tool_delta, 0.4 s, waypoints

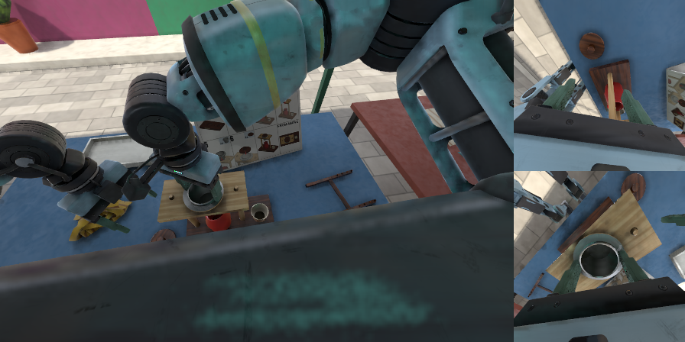R -125 346 184, -1 100 0, -94 -1 34, 69. L -288 395 156, 25 96 -9, 35 -1 94, 85. Base. Camera 596, 0 83 56, 100 0 0

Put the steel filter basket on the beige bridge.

R501500502500501500515 L504496510501499500465 B500500500
